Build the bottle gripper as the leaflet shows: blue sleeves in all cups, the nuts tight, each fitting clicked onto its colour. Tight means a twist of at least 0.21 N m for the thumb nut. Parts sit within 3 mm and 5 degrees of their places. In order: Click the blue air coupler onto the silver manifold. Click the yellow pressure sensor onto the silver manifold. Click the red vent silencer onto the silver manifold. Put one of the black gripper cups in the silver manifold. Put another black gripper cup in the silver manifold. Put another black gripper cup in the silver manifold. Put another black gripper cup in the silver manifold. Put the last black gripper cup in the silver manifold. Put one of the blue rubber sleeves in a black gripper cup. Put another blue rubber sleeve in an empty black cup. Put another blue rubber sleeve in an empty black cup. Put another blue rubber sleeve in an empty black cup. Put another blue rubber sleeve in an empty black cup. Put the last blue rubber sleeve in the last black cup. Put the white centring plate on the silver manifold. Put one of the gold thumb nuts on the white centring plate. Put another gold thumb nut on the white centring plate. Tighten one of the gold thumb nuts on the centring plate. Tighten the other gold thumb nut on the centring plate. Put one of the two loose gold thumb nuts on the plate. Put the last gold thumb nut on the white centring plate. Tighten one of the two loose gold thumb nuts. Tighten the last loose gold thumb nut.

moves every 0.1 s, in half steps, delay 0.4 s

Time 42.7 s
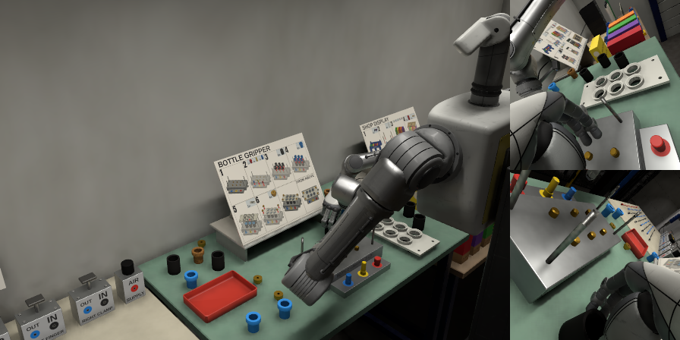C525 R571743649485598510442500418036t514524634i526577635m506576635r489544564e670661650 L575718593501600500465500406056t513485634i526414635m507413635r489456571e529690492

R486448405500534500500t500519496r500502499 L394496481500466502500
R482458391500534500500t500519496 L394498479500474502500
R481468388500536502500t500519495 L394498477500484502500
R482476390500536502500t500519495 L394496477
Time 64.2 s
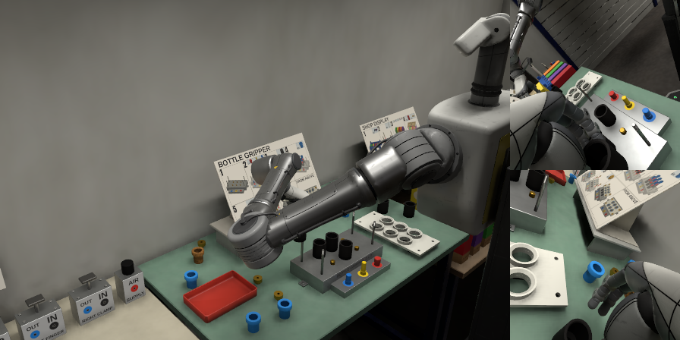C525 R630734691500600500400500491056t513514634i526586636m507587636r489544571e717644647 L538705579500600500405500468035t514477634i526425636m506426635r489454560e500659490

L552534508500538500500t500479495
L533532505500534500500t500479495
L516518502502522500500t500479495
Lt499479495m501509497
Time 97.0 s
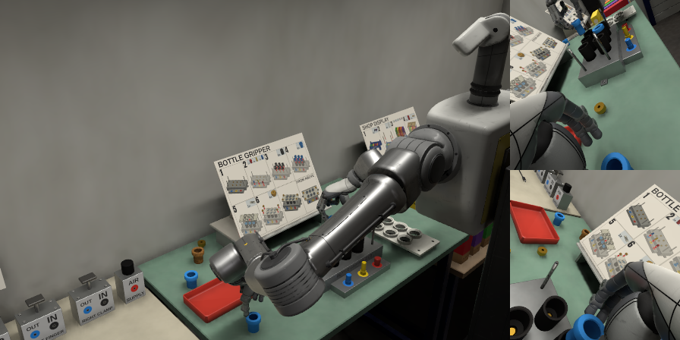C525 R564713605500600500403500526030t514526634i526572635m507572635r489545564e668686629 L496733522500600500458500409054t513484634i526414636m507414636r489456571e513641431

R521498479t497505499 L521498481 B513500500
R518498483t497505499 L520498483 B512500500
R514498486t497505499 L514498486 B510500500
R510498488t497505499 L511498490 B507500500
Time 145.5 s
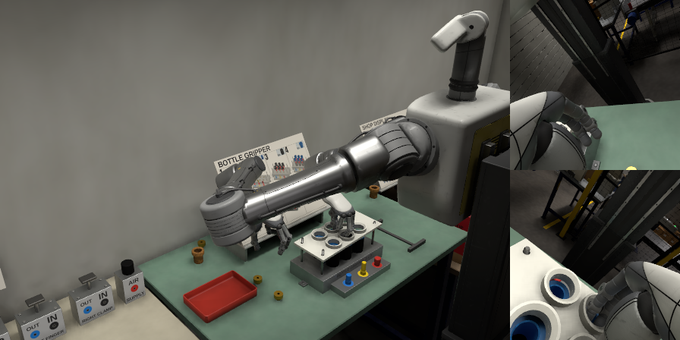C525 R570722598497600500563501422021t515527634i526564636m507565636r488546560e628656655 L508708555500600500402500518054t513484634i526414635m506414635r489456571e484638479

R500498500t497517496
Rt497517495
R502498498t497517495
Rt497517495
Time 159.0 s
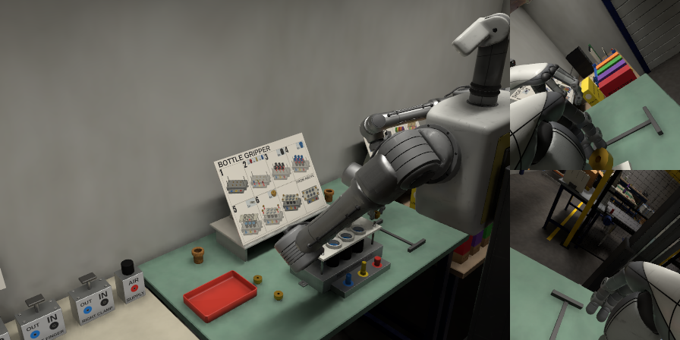C525 R623709652500600500550500414037t514524634i526577635m506577636r489543571e687631661 L601712612509598515437517424022t515473634i526434635m506435635r489454560e527685518

Lt500481495
Lt500481495
L500500498t500481495
L500508498t500481495
L500512498t500481495
L500510498t499481495
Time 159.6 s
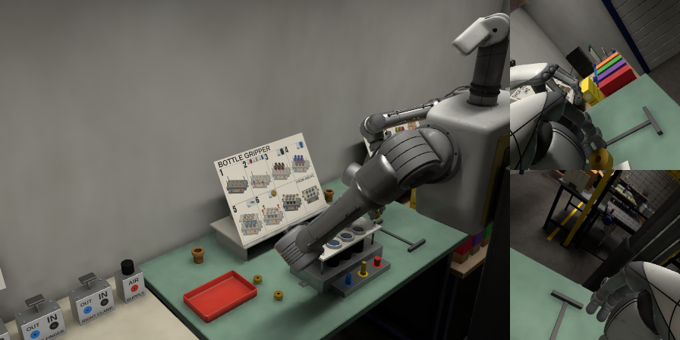C525 R623708652500600500550500414037t514524634i526577635m506577636r489543571e687630661 L601712612509598515437517424022t515473634i526434635m506435635r489454560e527685518

L500508498t499481495
L500512498t499481495
L500514498t499481495
L499514496t499481495
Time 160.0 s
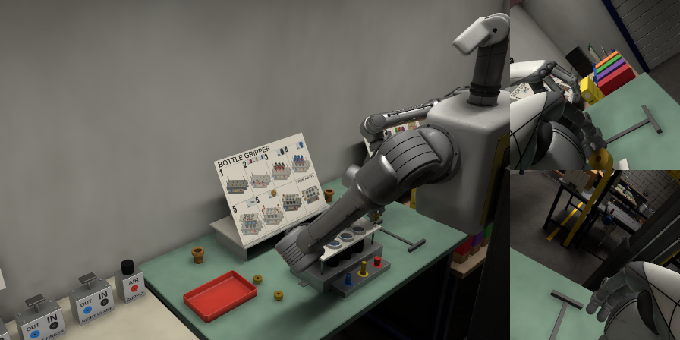C525 R623708652500600500550500414037t514524634i526577635m506577636r489543571e687630661 L601714612509598515437517424022t515473634i526434635m506435635r489454560e528685518

L501514496t499482495i498511496
L502510498t499481495
L500506498t499481495
L500500498500500498500t499481495
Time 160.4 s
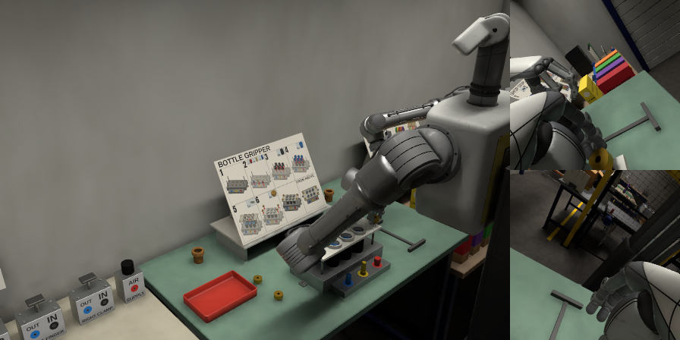C525 R623708652500600500550500414037t514524634i526577635m506577636r489543571e687630661 L601718612509598515437517424022t515473634i526434635m506435635r489454560e529686517

Lt499481495
L502500498500500500500t499481495
Lt499481495
Lt499490498i499506498m500503499
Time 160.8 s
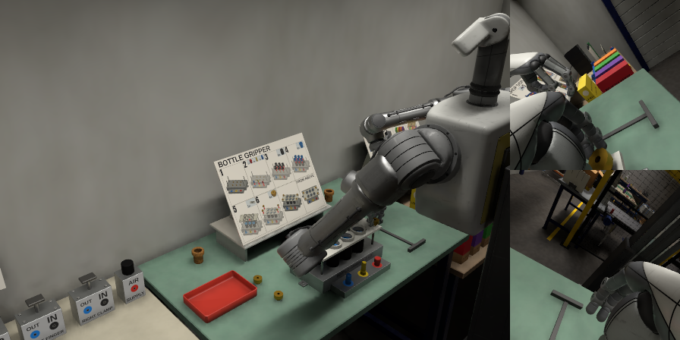C525 R623708652500600500550500414037t514524634i526577635m506577636r489543571e687630661 L601719612510598515437517424022t515473634i526434635m506435635r489454560e529686516

L499498496500502500500t500499500i500501500m500501500
Lt500501500i500499500m500499500
L502498498500504500500
Lt500501500i500499500m500499500
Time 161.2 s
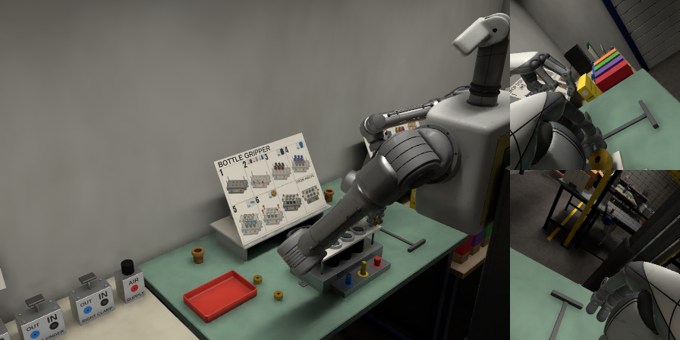C525 R623708652500600500550500414037t514524634i526577635m506577636r489543571e687631661 L601719612509599514437517424022t515473634i526434635m506435635r489454560e529686517

L499498496i500499500m500498500
L497490496500504500500t499504500i500496500m500495500
L493470495500508500500t499506499i500490500m500487499r500502505
L472458488500512500500i500489500m500487500
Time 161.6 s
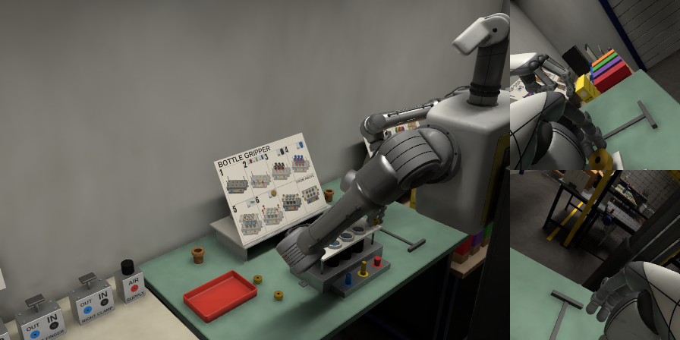C525 R623708652500600500550500414037t514524634i526577635m506577636r489543571e688631661 L601719612510599514435517426026t514476635i526433635m506434635r489454560e528685517

L438460477498520502500t500501500m500492500r500501506
L412468467496528503500t500498500r500501506
L397476463496530503500t500497500m501501500r500501506
L391484462496528503500
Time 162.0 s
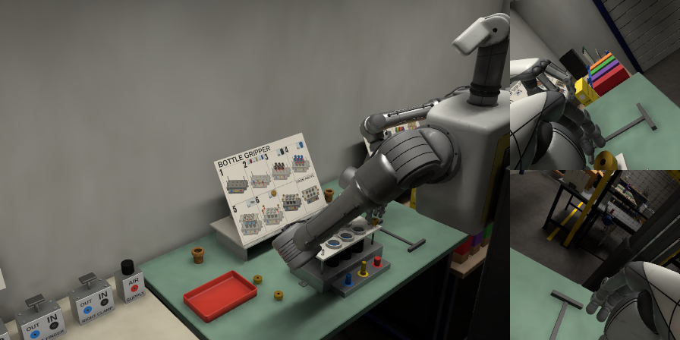C525 R623708652500600500550500414037t514524634i526577635m506577636r489543571e687630661 L599714611510599513431517429041t513481634i526424636m506422635r489455564e523681519

L391490462494528503500
L391494460494530503500e444410474
L391498460496530503500
L391502462496528503500
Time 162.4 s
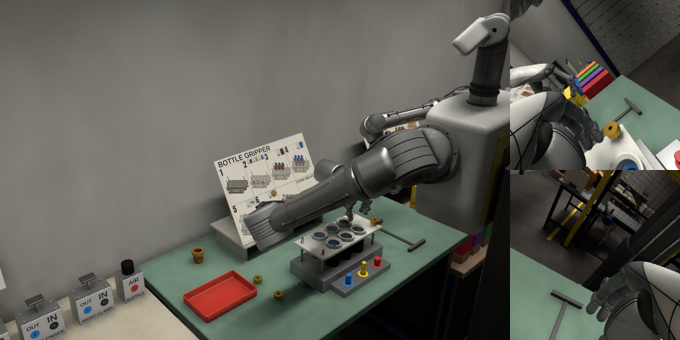C525 R623708652500600500550500414037t514524634i526577635m506577636r489543571e687630661 L578709604510599510418513445041t514478634i526421636m507421635r489456571e503660514

L391506462497528505500
L393510461497530505500
L393516461497530505500
L393522461497528505500
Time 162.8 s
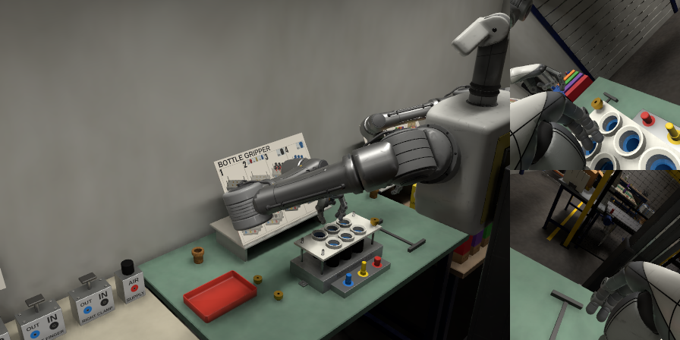C525 R623708652500600500550500414037t514524634i526577635m506577636r489543571e688630661 L555709596509599506408511463041t514478634i526421636m507421635r489456571e493645507

L395528461497528507500
L399534462497530507500
L401542462497530507500e503502518
L406550465497528507500e506508525
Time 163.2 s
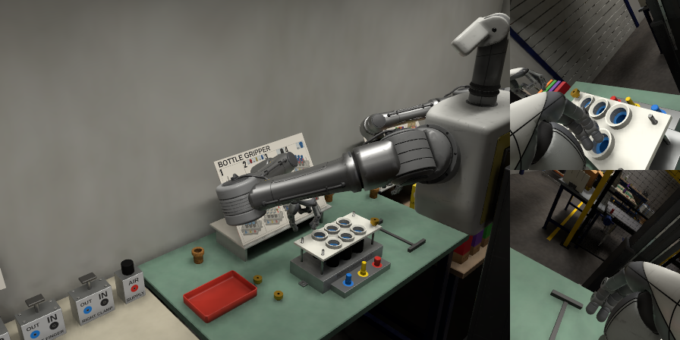C525 R623708652500600500550500414037t514524634i526577635m506577636r489543571e688630661 L532713588507600503402508483041t514478634i526421636m507421635r489456571e491640503

L414560468499528506500e511518533
L433566474499528506500
L457564480499530506500
L478550489499524506500
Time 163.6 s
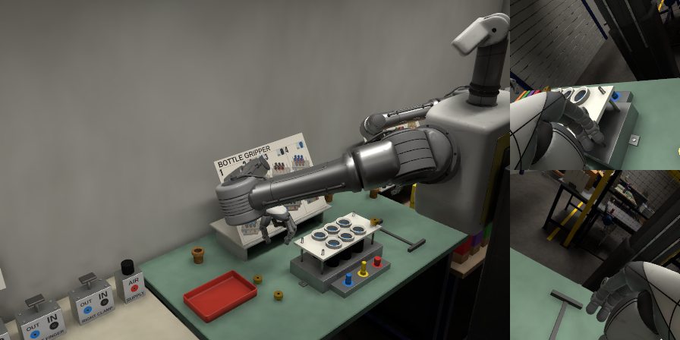C525 R623708651500600500550500414037t514524634i526577635m506577636r489543571e688630661 L511721580504600501400504505041t514478634i526421636m507421635r489456571e491641504

L493524495499512506500
hold
hold
hold
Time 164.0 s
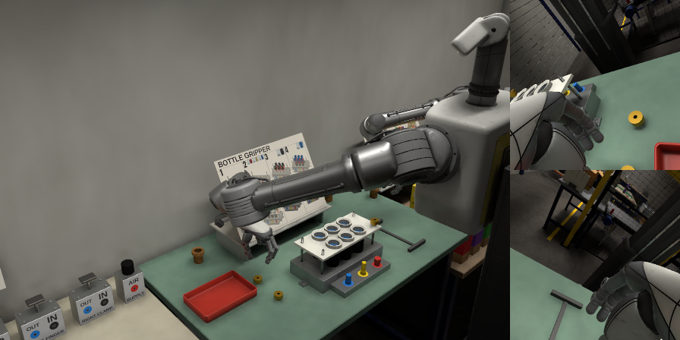C525 R623708652500600500550500414037t514524634i526577635m506577636r489543571e688630661 L500734576502600500403502524041t514478634i526421636m507421635r489456571e494646511

hold
L499526496
L501552494
L501562494
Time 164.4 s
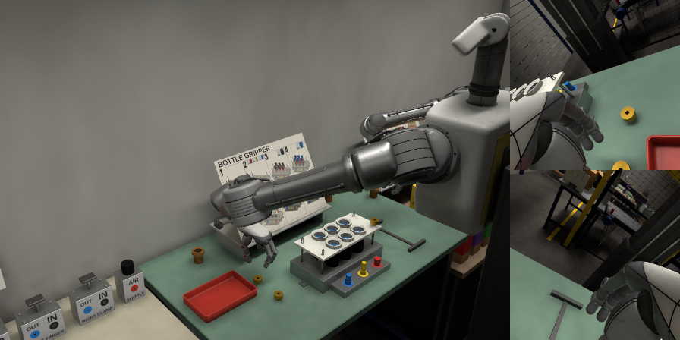C525 R623708651500600500550500414037t514524634i526577635m506577636r489543571e688630661 L500735576500600500403500526041t514478634i526421636m507421635r489456571e494646511

L501558494
L501544496
L502528498
L502512498
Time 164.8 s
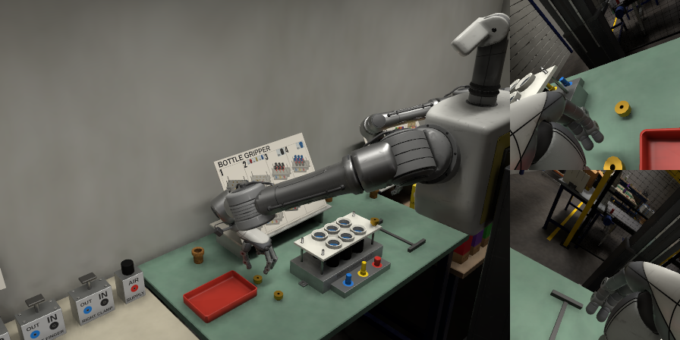C525 R623708652500600500550500414037t514524634i526577635m506577636r489543571e688630661 L499744576500600500403500526041t514478634i526421636m507421635r489456571e497651514

hold
hold
hold
hold
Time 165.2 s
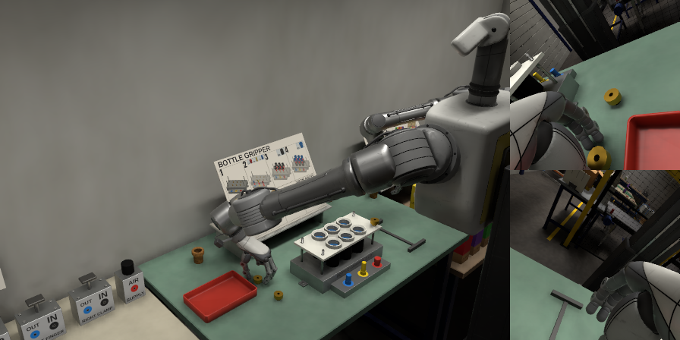C525 R623708652500600500550500414037t514524634i526577635m506577636r489543571e688630661 L500751575500600500403500526041t514478634i526421636m507421635r489456571e500656516

R491488481500490500500t500498500i500502500m500502500 Lt500499500i500502500m500502500
R482480462500480500500 Lt501496500i500505500m500505500
R469484438500474500500 Li500505500
R455492418500474500500 Lt501496500i500506500m500505500
R447498405500476500500 Lt501496500i500506500m500505500
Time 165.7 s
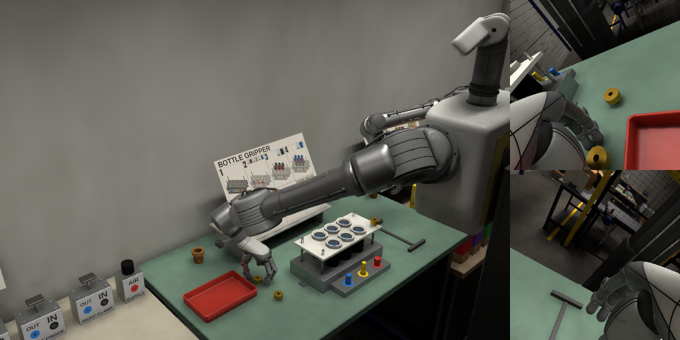C525 R622708650500600500553500415037t514524634i526577635m506578636r489543571e687630661 L500751575500600500403500526041t514478634i526421636m507421635r489456571e500656516

R447504401500476500500 Li500506500m500505500
R447508403500476500500 Lt501497500i500506500m500505500
R452512406500476500500 L502498498t501496500i500506500m500505500
R460516421500476500500 Lt500497499i499502499m500501499
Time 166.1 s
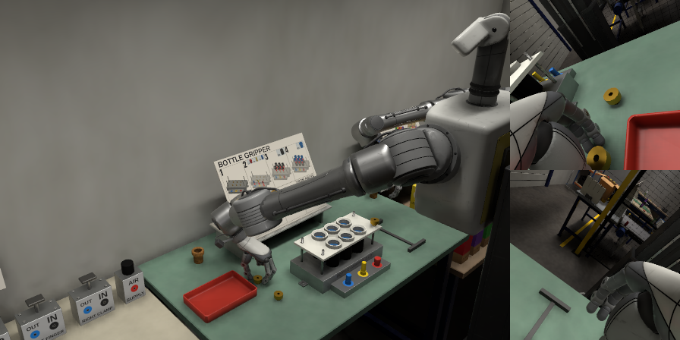C525 R613706634500600500568500427040t514523634i526579635m506579636r489543571e676634662 L500751575500600500403500526029t515473634i526428636m507428635r489456571e500656516

R471516442500478500500 L502496498t501490498i499504498m499503498r500500498
R483510468498486500500 L502486498t501484496i498506497m499506497r500500497e495490507
L504472499500498500500t501483495i499508497m499507497r500500497
R504498499 L514458500500492500500t501483495i499509497m500508497r500500497
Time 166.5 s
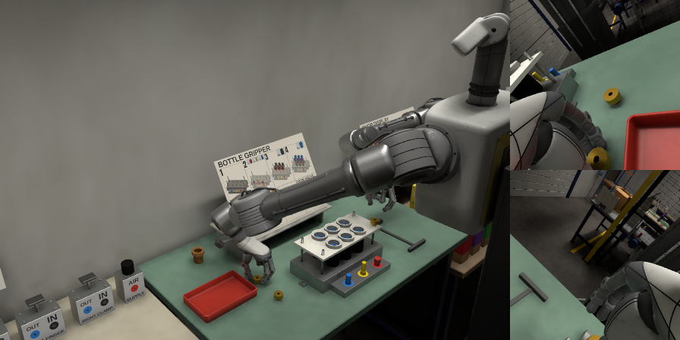C525 R603709615500600501580500440040t514523634i526579635m506579636r489543571e658642658 L500751575500600500403500526024t515472634i526432636m507431636r489456571e500656516

R506498499500500502500 L526448498500486500500t501484496r500500497
L544438494500484500500t501485496i498509498r500500497
L557430491500484498500t501485496r500499497
L567426490500484498500t501484496r500499497e479466455
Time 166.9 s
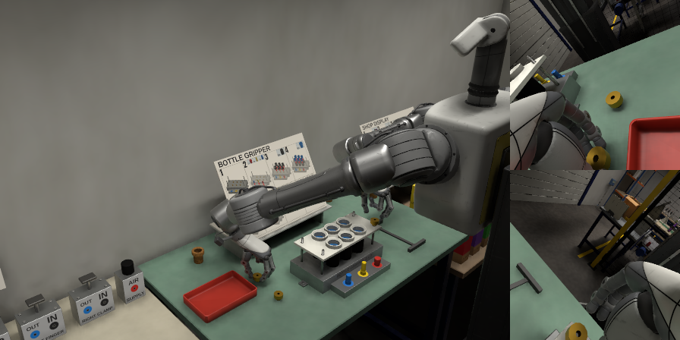C525 R600710611501600500584499446040t514523634i526579635m506579636r489543571e653644657 L500747575500600500403500523022t515470634i526432635m506431635r489456568e498652513

L573428489500484498500t501484496r500499497e481464464
L579432490500484498500t501484496r500499497
L584436492500484498500t500484495
R502498500 L587442489500484498500t500484495r500499498
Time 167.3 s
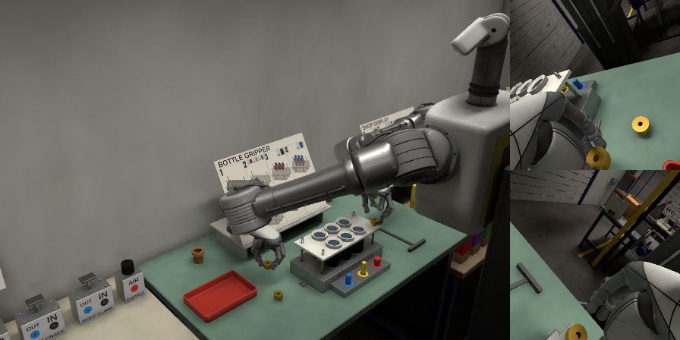C525 R601710611500600500584500446040t514523634i526579635m506579636r489543571e654644657 L511733574499600500401499511022t515470634i526432636m507431635r489456564e492645502

L589446489500482498500t500484495r500499499
L591456488502482498500t500484496
L589466489502484498500t500484496
L577480491500484498500t500484496
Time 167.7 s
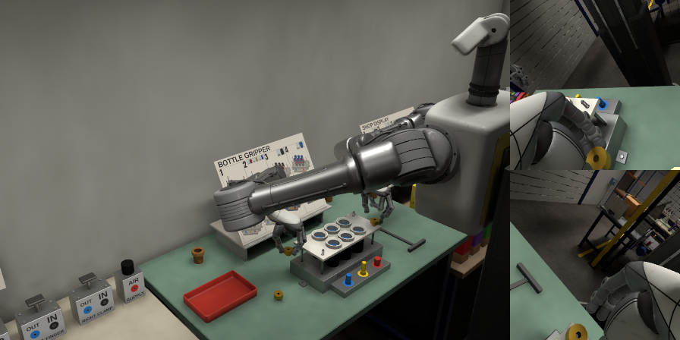C525 R601710611500600500584500446040t514523634i526579635m506579636r489543571e654644657 L529719572499600500400499500022t515470634i526432636m507431635r489454561e490639495

L560492493500484498500t500484496
L534498497t500484495
L514500498t500484495
Lt500484495
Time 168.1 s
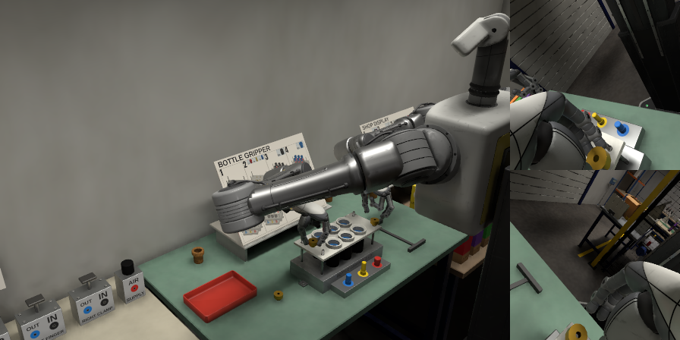C525 R601710611500600500584500446040t514523634i526579635m506579636r489543571e654644657 L547712570499600500401499487022t515470634i526432636m507432635r489454560e490639492

Lt500484496
R502500500t500502500i500499500m500498500 Lt499484496
R504512499t501505500i500496500m500495499 L502506498498500498500t499484496
R504526499m500495500e497508496 L504512497495500497500t499484496
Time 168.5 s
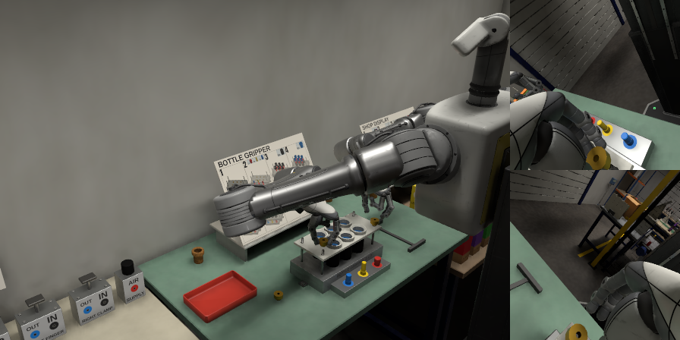C525 R600710611500600500584500446040t514523634i526579635m506579636r489543571e654644657 L551712570500600500401500483022t515470634i526432636m507431635r489454560e490641492

R502532500t500504499i500499500m500498499 L504512499t499484496
R502532500t500499500i500499500m500499500 L500510500t499484496m500507498
R504524499t500502500m500498500 L502512498t499484495
R504514497t500507499i499496499m500496499r500500498 L504514497t499484495
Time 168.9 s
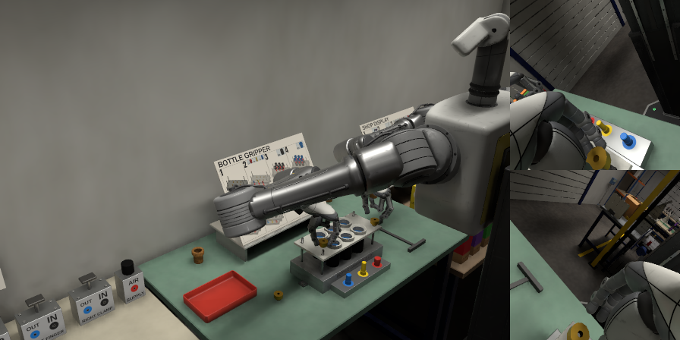C525 R601713611500600500584500446033t515526634i526576635m506575635r489543571e654645656 L551714569502600498401501483022t515470634i526432636m507432635r489454560e491642492

R502506498t500499500i500499500m501500500r500501500 L502514500t499484495
R502502498t500498500r500500501 L502512500t499484496
Rt499497501m500502501r500500501 L502510500t499484496
L502508498t499485496
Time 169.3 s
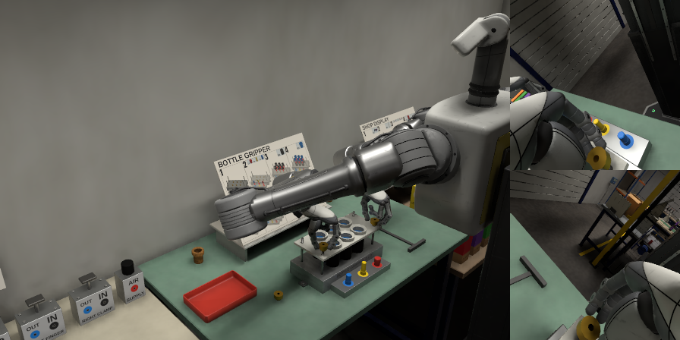C525 R601719611500600500584500446028t515529634i526574635m506573635r489543571e654648655 L551717569502600498401501483022t515470634i526432636m507431635r489454560e491644492

L502504498t499484495
Lt498485496
Lt498485496
Lt498485496
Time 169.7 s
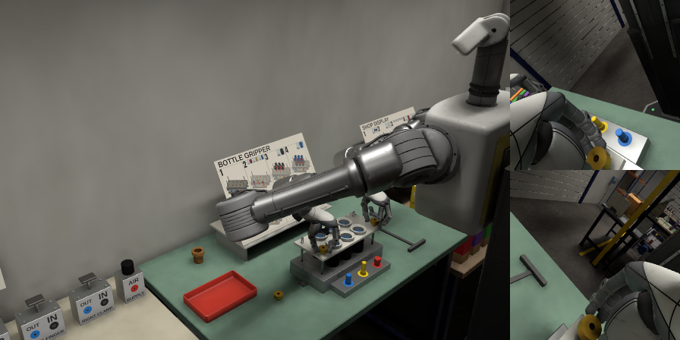C525 R601719611500600500584500446031t515527634i526574635m507574635r489543572e653648655 L551719570502600498401501483022t515470634i526432636m507431635r489454560e492645493

Lt498485496
Re485470510 Lt498485496
Re472444518 Lt498485496
Re466434517 Lt498485496
Re464432513 Lt498485496
Re467442509 Lt498485496
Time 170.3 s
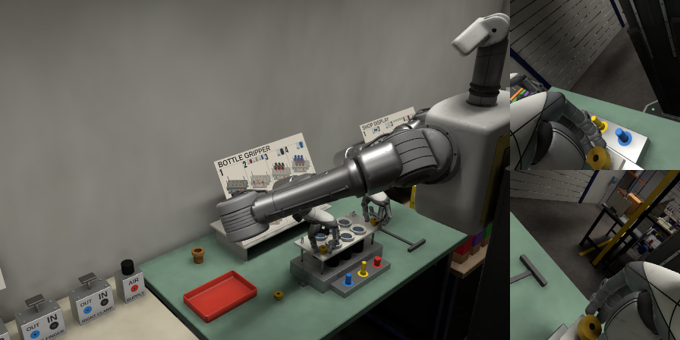C525 R601719611500600500584500446031t515527635i526574635m507574635r489543571e652646656 L551719570502600498401501483022t515470634i526432636m507431635r489454560e492645493

Lt498485496
Lt498485496
Re496494501 Lt498485496m500508497
Lt498485496
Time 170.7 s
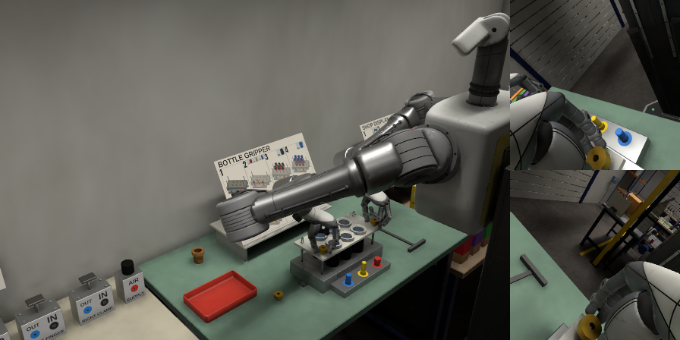C525 R601719611500600501584500446031t515527635i526574635m507574635r489543571e645632659 L551719570502600498401501483022t515470634i526432636m507431635r489454560e492645493

Lt497485496
Rt501504500i500498500m500497500 L502500498t497485496
R502500500500502500500t501507500i500495500m500494500 L502498498502500502500t497485496
Ri500492500 L502496498505500503500t497485495
